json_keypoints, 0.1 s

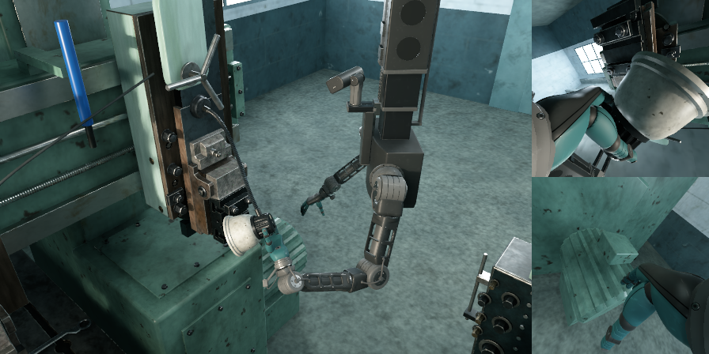R 301 -452 763, 0 0 -100, 100 0 0, 96, tips 15 -12 123, 21 106 124, 4 106 125, -13 107 122. L 498 429 1346, 31 -4 95, -22 97 11, 73, tips 15 -1 126, 20 -91 126, 4 -86 125, -13 -86 122. Base. Camera 363 1672 2291, 8 -85 -51, -100 -7 -3
{"right": {"points": [300.6, -452.6, 883.4, 242.6, -452.6, 763.5, 358.6, -452.3, 763.4], "thumb": [14.9, -12.0, 123.1], "index": [21.1, 105.6, 124.2], "middle": [3.9, 106.3, 125.3], "ring": [-12.6, 106.7, 121.6]}, "left": {"points": [460.8, 432.8, 1231.8, 487.9, 473.8, 1350.8, 508.4, 383.5, 1340.8], "thumb": [15.2, -0.5, 126.0], "index": [20.4, -91.0, 125.7], "middle": [3.5, -86.4, 125.4], "ring": [-12.6, -85.9, 122.1]}, "base": [0.0, 0.0, 0.000]}

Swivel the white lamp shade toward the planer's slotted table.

{"right": {"points": [300.4, -453.9, 883.9, 242.4, -454.0, 763.9, 358.4, -453.8, 763.9]}, "left": {"points": [462.0, 429.5, 1230.5, 487.4, 463.4, 1349.5, 509.1, 388.4, 1340.2], "thumb": [5.6, -36.5, 123.4], "index": [22.5, -69.8, 125.5], "middle": [3.7, -82.8, 125.2], "ring": [-12.6, -86.5, 122.1]}}
